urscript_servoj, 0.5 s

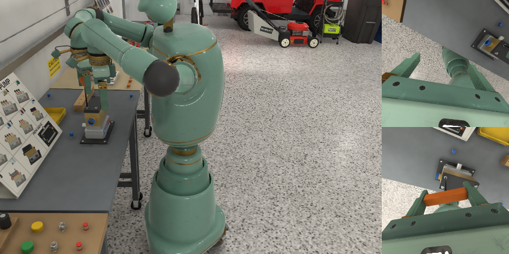R joints 120 1 -92 88 -104 109 34, 417 66 1085, 1 0 -100, 30 -95 0, 79. L joints 141 65 -104 128 -103 122 -156, 350 271 1122, 0 0 -100, 5 -100 0, 110. Torso joints 294. Base. Camera 331 1276 1567, -24 -84 -49, -97 25 4
servoj([2.1016, 0.0223, -1.6045, 1.5299, -1.8129, 1.8977, 0.5887]) # right
rq_move(71) # right
servoj([2.4618, 1.1323, -1.8094, 2.2339, -1.8020, 2.1301, -2.7195]) # left
rq_move(0) # left
set_torso([0.294])
set_base([0.000, 0.000, 0.0000])

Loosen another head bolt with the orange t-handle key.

servoj([2.1098, 0.0184, -1.6201, 1.5257, -1.7924, 1.8823, 0.3545]) # right
rq_move(94) # right
servoj([2.4622, 1.1325, -1.8096, 2.2332, -1.8023, 2.1309, -2.7209]) # left
set_base([0.000, 0.000, -0.0004])
